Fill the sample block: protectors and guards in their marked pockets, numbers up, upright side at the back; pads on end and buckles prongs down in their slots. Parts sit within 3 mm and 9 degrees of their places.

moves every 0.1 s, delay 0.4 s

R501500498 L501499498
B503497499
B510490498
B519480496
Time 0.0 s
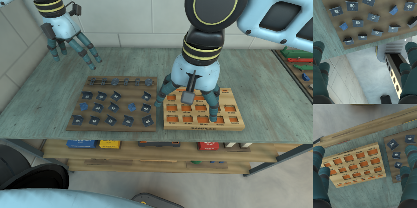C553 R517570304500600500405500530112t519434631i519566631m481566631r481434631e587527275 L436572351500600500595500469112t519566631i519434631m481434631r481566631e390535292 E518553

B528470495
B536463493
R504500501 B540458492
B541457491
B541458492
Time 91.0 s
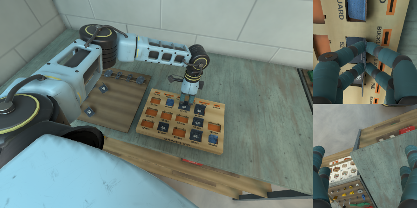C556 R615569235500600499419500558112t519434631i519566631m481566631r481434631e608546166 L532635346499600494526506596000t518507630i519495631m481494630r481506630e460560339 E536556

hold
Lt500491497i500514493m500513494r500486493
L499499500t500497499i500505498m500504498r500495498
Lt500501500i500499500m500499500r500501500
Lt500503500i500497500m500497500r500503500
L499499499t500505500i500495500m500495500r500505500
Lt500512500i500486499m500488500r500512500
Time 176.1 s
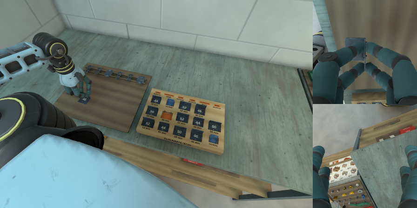C556 R616568236500600499419501558112t519434631i519566631m481566631r481434631e609546167 L432621346502600500532500595000t518506631i519494631m481494631r481507631e387554285 E536556

L571500490496499499500
L571500490496499499500
L572500489496499499500
L572500489496499499500
L571500489496498499500
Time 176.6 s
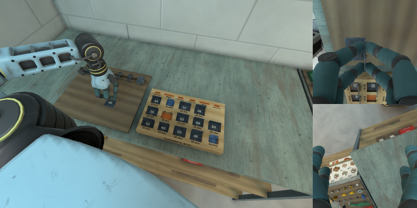C556 R616569236500600499419501558112t519434631i519566631m481566631r481434631e609546167 L457621343502600495530504595000t518506631i519494631m481494631r481507631e395552306 E536556

L572500489496498498500
Re500501500 L571500489496498498500e562493540
L566505490496499498500
L559510491497499499500
L545518494498499499500
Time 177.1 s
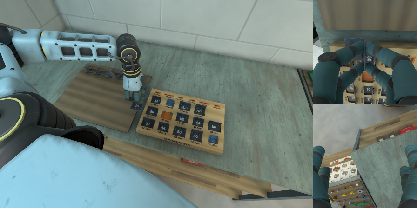C556 R616569235500600499419501558112t519434631i519566631m481566631r481434631e609546166 L485621339502599490529509595000t518506631i519494631m481494631r481507631e414549327 E536556

L531523496
L517523497
L507519498
L502512499500500499500
hold
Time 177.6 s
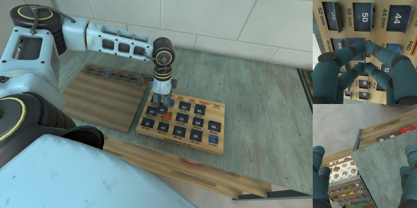C556 R616569235500600499419501558112t519434631i519566631m481566631r481434631e608546166 L509625336503599485527514595000t518506631i519494631m481494631r481507631e435549337 E536556

hold
hold
hold
hold
hold
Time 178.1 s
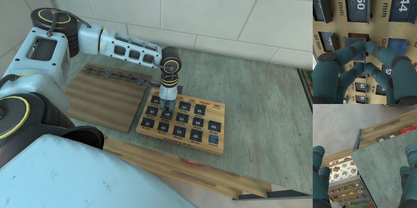C556 R616569235500600499419500558112t519434631i519566631m481566631r481434631e609546166 L512631335504599485527514595000t518506631i519494631m481494631r481507631e438551338 E536556

hold
L498499500
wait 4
L499503499499501500500
L499506499498501501500
L498507500
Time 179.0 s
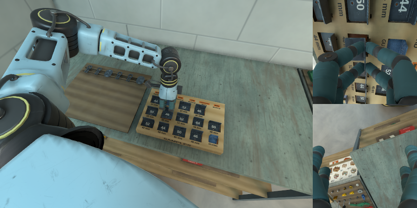C556 R616569235500600499419500558112t519434631i519566631m481566631r481434631e609546166 L512631335504599485527514595000t518506631i519494631m481494631r481507631e438551338 E536556

hold
L497502501500501500500
L497501501500501501500
L498501502500502503500m500516491r500484491
L500502502500501504500
L502502502501501505500
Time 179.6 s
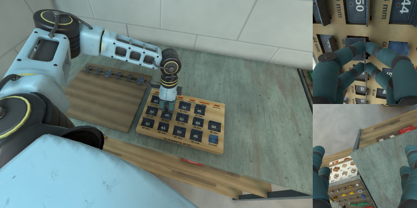C556 R616569235500600499419500558112t519434631i519566631m481566631r481434631e608546166 L511633335503599483528516595000t518506631i519494631m481494631r481507631e438552338 E536556

L502502502503500504500
L500502499510500502500
L499502495515500499500
L499501494514500497500
hold
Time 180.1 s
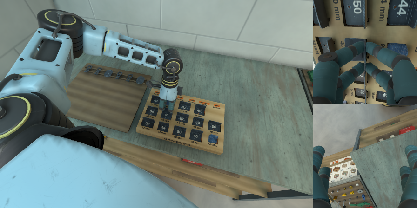C556 R616569235500600499419500558112t519434631i519566631m481566631r481434631e608546166 L511634337497599484529516594000t518506631i519494631m481494630r481507630e441552339 E536556

L499500498504500499500
hold
hold
hold
Lt500491495i500516491m500512494r500488494
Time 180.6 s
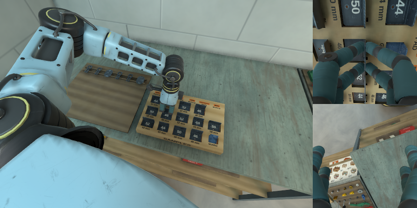C556 R616569235500600499419500558112t519434631i519566631m481566631r481434631e609546166 L512634336499600498529502596000t518506631i519494631m481494630r481507630e441551339 E536556

Lt500497498i500505497m500504498r500496498
Lt500501500i500499500m500499500r500501500
Lt500503500i500497500m500497500r500503500
Lt500505500i500495500m500495500r500505500
Lt500517500i500482500m500482500r500517500
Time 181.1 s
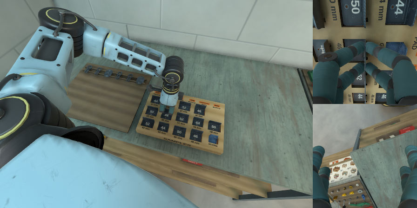C556 R616569235500600499419500558112t519434631i519566631m481566631r481434631e609546166 L512634336499600499528502596000t518507631i519494631m481494631r481508631e441551339 E536556

Lt500522500i500476500m500477500r500522500
Li500481500m500481500r500518500
Lt500509500
hold
hold
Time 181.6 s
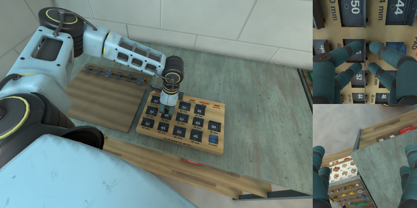C556 R616569235500600499419500558112t519434631i519566631m481566631r481434631e608546166 L512634336499600499528502596026t518522631i519480632m481480631r481521631e441551339 E536556

L499499500
L499498500
L499497500
L499496499
L499493499
L499490499
L500483500
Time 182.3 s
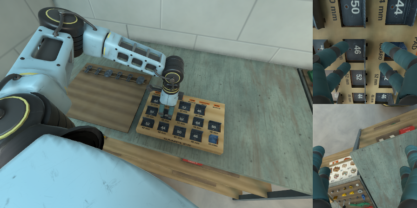C556 R616569235500600499419500558112t519434631i519566631m481566631r481434631e608546166 L512634336499600499528502596046t518531631i519469631m481469631r481531631e441551339 E536556

L500475500
L499463500e493484498
Re500500500 L498453500e492480498
L498442501500501500500
L498436503500503500500
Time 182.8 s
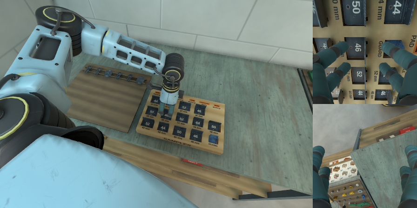C556 R616569235500600499419500558112t519434631i519566631m481566631r481434631e608546166 L512629336499600499528501596046t518531631i519469631m481469631r481531631e440549338 E536556

L495435506500506500500
L493439510501509501500
L489452516501513501500
L487467521502517501500
L484481526502521502500
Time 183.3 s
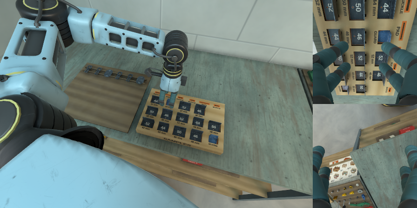C556 R616569235500600499419500558112t519434631i519566631m481566631r481434631e609546166 L511610336499600499530501595046t518531631i519469631m481469631r481531631e436541337 E536556

L482491529503523502500
L481496530503525502500
L481499530503525501500
L481500530504525501500
L481500531504525501500
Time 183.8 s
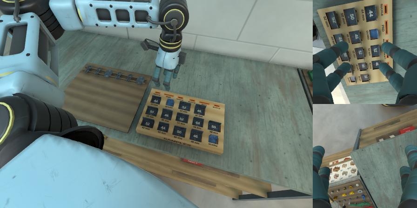C556 R616569235500600499419500558112t519434631i519566631m481566631r481434631e609546166 L506594345498600502552500585046t518531631i519469631m481469631r481531631e431539335 E536556

L481500530504525502500e491500496
L480500531504525502500
L481499530503525501500
L481499531503525501500
L481499530504525501500
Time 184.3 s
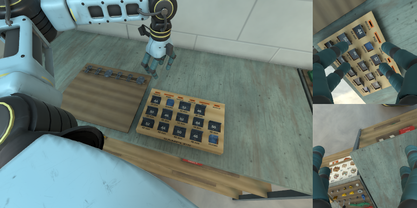C556 R616569235500600499419500558112t519434631i519566631m481566631r481434631e609546166 L499594358498600507578498562046t518531631i519469631m481469631r481531631e426540333 E536556

L480500530504525501500
L480500531504525501500
L481499531504525502500
L481499530504525502500
L481500530504525502500
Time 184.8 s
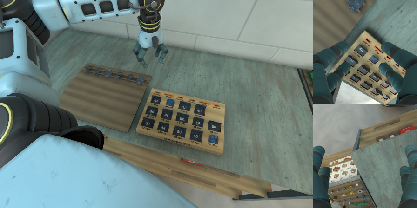C556 R616568235500600499419500558112t519434631i519566631m481566631r481434631e609546166 L493593369499599511594497535046t518531631i519469631m481469631r481531631e423541332 E536556

L481501529503524501500
L482502527503523501500
L484503524503520501500
L487504520503517501500
L491506514502512501500
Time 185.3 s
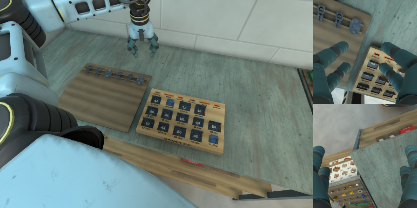C556 R616568235500600499419500558112t519434631i519566631m481566631r481434631e609546166 L484594383502599516600498497046t518531631i519469631m481469631r481531631e420542331 E536556

L494507509
L497505504501504500500
hold
hold
L499500499
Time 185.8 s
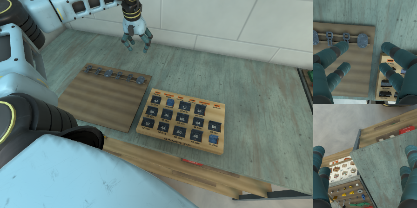C556 R616568235500600499419501558112t519434631i519566631m481566631r481434631e609546166 L480595391504598517597500476046t518531631i519469631m481469631r481531631e420543330 E536556

hold
hold
R499501499 L500501499
R499506499e500506500 L500506499e501503500
R499514499e500514500 L499513499e501511500
R500522499e500522500 L499521499e501519500
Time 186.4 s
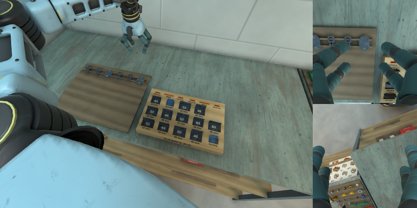C556 R616568235500600499419501558112t519434631i519566631m481566631r481434631e609546166 L479597391505598518597500474046t518531631i519469631m481469631r481531631e420544330 E536556

R500529499e500527499 L499529499e501526500
R500532499e499529499 L500532499e501529501
R499533499e499529499 L500532499e501530501
R499529499e500528500 L500528499e501528501
R499527499e500528500 L499527499e501527500
